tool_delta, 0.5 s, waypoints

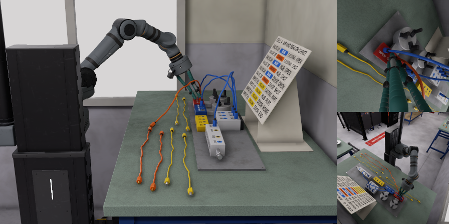R 138 520 1978, 49 87 -3, 87 -49 -1, 19. Base. Camera 1444, 0 29 96, 100 1 0

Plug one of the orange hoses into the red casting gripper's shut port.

R501499500500500500515 B500500500
